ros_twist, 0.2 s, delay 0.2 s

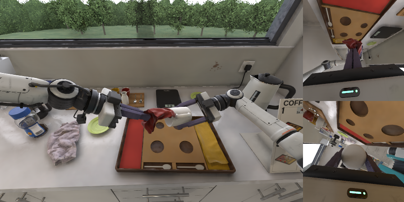R 515 -135 137, -10 94 -31, -93 -20 -30, 76. L 466 0 206, 22 -79 -58, 96 27 0, 2. Base. Head -3 39. Camera 156 -5 530, 78 -4 -63, -5 -100 0

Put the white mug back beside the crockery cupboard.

right_twist: {linear: {x: -0.002, y: 0.000, z: 0.000}, angular: {x: 0.01, y: 0.00, z: 0.01}}
right_gripper: {position: 0.065}
left_twist: {linear: {x: -0.003, y: 0.012, z: 0.003}, angular: {x: 0.00, y: 0.00, z: 0.00}}
left_gripper: {position: 0.000}
cmd_vel: {linear: {x: 0.000, y: 0.000}, angular: {z: 0.00}}
head: {pan: 0.00, tilt: 0.00}
